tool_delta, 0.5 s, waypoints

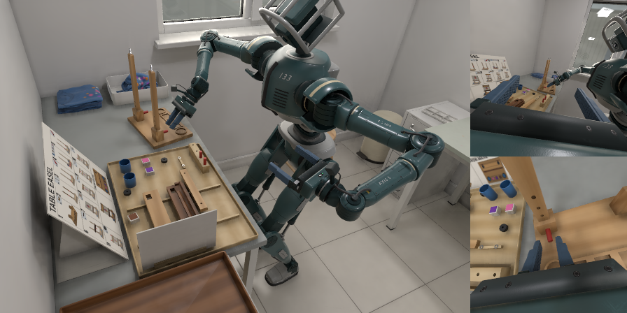R -227 802 1245, -57 72 -41, -57 2 82, 28. L 177 574 747, -71 -14 70, 70 0 71, 110. Base. Camera 876, 4 61 79, 100 -6 0

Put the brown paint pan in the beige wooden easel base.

R516475458483487540502 L500500500 B500500500
